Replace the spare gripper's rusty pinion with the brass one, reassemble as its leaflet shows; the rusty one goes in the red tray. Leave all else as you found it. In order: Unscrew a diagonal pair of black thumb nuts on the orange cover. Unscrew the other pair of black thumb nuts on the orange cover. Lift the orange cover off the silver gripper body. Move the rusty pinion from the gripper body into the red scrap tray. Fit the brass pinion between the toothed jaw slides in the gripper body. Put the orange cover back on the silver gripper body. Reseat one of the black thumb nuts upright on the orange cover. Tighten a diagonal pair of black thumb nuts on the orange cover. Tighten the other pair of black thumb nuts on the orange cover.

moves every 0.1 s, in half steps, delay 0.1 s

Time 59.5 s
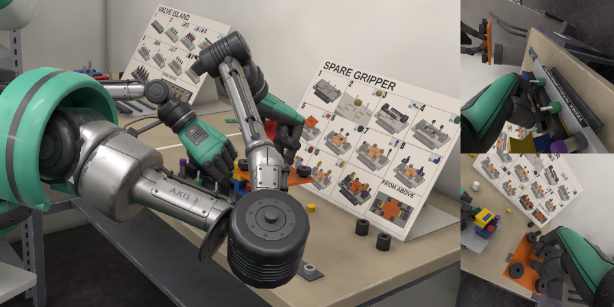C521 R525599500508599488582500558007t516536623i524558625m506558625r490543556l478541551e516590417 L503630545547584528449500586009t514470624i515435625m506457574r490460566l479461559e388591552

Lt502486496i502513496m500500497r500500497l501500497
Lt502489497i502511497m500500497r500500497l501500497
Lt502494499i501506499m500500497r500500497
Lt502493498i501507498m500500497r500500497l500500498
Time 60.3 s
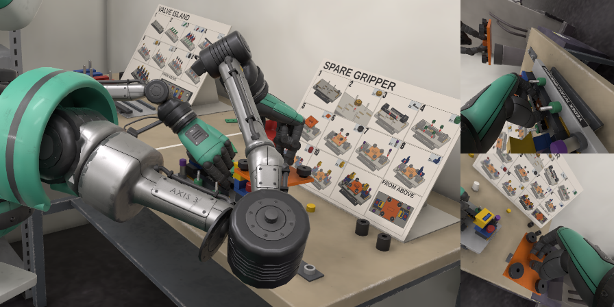C521 R525599500508599488582500558007t515536623i524558625m506558625r490543556l478541551e516590417 L503630545547584528449500586007t515468624i516435625m506456565r491460558l479461553e388590552

L498470498t501491497i501510497m500499498r499499499
L495466495t501494498i501506498r499499499l500499499
L488458490500498500500
L479450485500494500500t501492498i501508498r500498499l500499499
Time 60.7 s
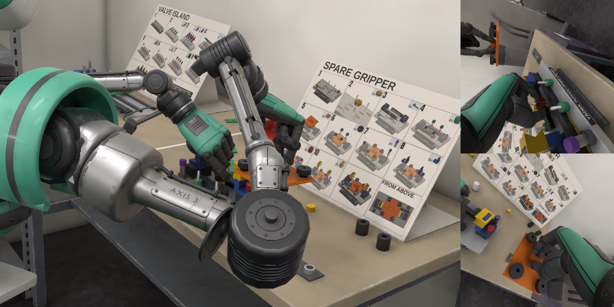C521 R525599500508599488582500558007t515536623i524558625m506558625r490543556l478541551e516590417 L502623544547584528448500586008t515468624i516435625m506455563r490459557l478459551e387587553

L473442482500492500500t501490498i501510498e475464520
L472438478500490500500t501492498i501508498e475458518
L474444480500490500500t500494499i501507499
L479456483500492500500
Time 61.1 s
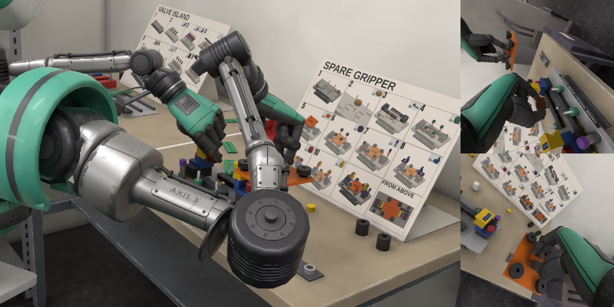C521 R525599500508599488582500558007t515536623i524558625m506558625r490543556l478541551e516590417 L497611540545584532443500582008t516468624i515435625m506455563r490457556l478459551e381580557

L488476490
Lt500494498i501507498
L500500500
Ll500500501
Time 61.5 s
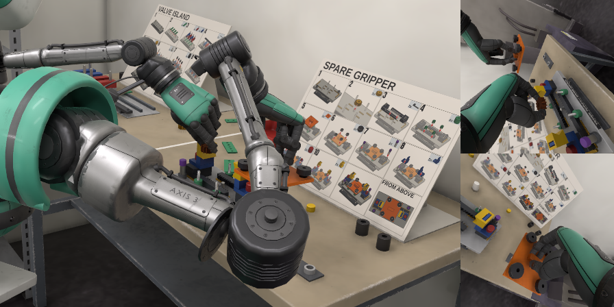C521 R525599500508599488582500558007t515536623i524558625m506558625r490543556l478541551e516590417 L495608539544584532441500581008t515469624i515435625m506455563r490457556l478459551e380578558

L494500503
L472498517500494500500
L449498533500488500500
L429498548498484500500e427496526
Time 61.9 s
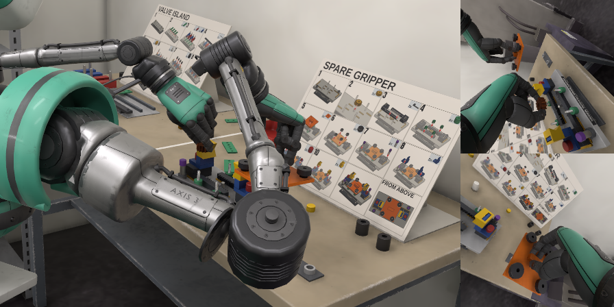C521 R525599500508599488582500558007t515536623i524558625m506558625r490543556l478541551e516590417 L490608542543584534438500578008t515469624i516435625m506455563r490457556l478459552e375578560

L422498554498484500500t500492498i501508498l501500500e419496524
Rt507544472i494471484m499477486 L418498554500484500500t500490497i501510497e416498518
L420498554500482500500t500488497i501512497l500500499e415498512
L420500556500482502500t501487496i502513496
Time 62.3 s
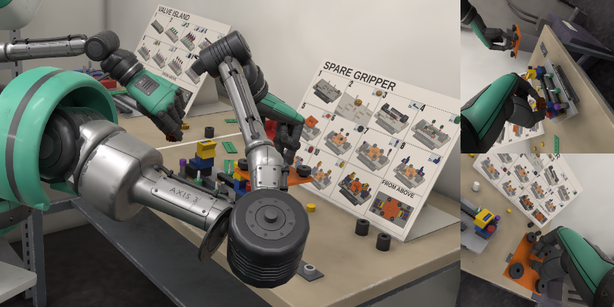C521 R525599500508599488582500558007t515536623i524558625m506558625r490543556l478541551e516590417 L473608554539584539428501570008t515468624i515435625m506455563r490457556l478459551e356578564

L420502558500482502500t501485495i503515495
L425506561500482502500t501485495i503516495
L428508565500482500500
L430510566500482500500
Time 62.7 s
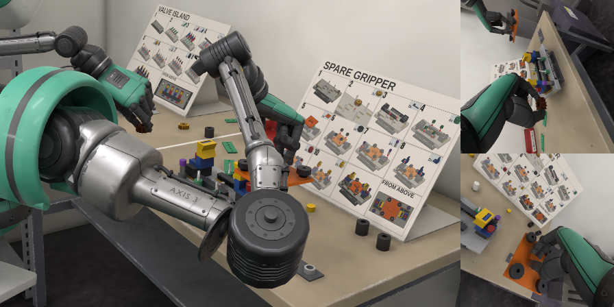C521 R525599500508599488582500558007t515536623i524558625m506558625r490543556l478541551e516590417 L456609567533584544420500560007t515468624i516435625m506455563r490457556l478459551e340579564

L430512566500484502500t501490497i501510497m500499499e435500488
L430510568500484502500t500492498i500509498r500500499e439496486
L430508568500482500500t500495499i500506499e442498483
L430510566500482500500m500500501
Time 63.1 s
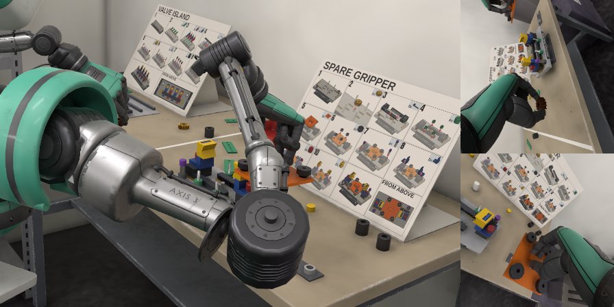C521 R525599500508599488582500558007t515536623i524558625m506558625r490543556l478541551e516590417 L441611582527584548413500549009t515468624i515435625m506455562r490457556l478459551e326579560

L430512566500482500500i501507498r500500501l501500501
L430510566500482500500
L430510566500482502500
L430510568500482502500
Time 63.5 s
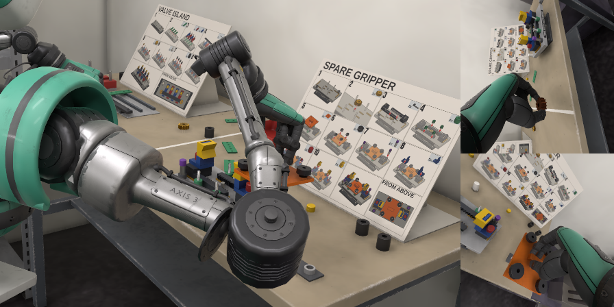C521 R525599500508599488582500558007t515536623i524558625m506558625r490543556l478541551e516590417 L428613594522584550408500539009t515469624i515435625m506455563r490457557l478459551e318580557

L430510568500482500500
L430510566500482500500e466494481
L430510566500482500500
L430510566500482500500
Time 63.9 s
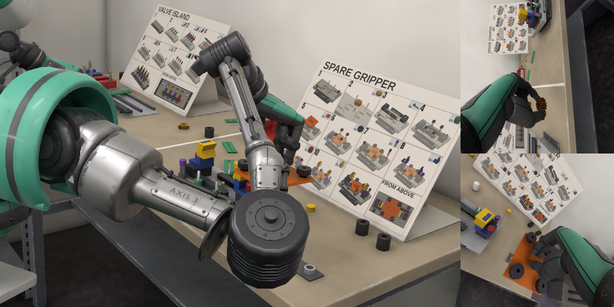C521 R525599500508599488582500558007t515536623i524558625m506558625r490543556l478541551e516591417 L411616611514584552403500525009t515469624i515435625m506455563r490457557l478459552e309580552

L430508568500482500500
L430510568500482502500
L432510566500482502500
L432510566502484500500
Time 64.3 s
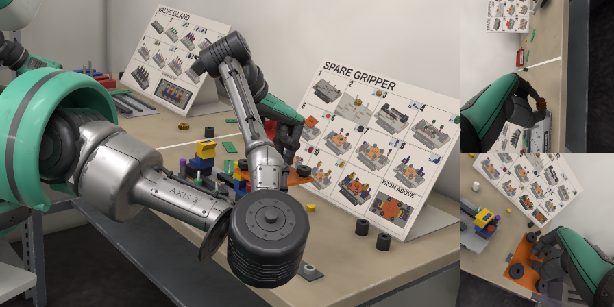C521 R525599500508599488582500558007t515536623i524558625m506558625r490543556l478541551e516591417 L395619625506584554401500512009t515469624i515435625m506455563r490457557l478459552e306581550

L432510568502484500500e495496497
L430510568500482500500
L430508568500482500500t500492498i501507498
L432510568500482500500t500490497i501509497r500500499
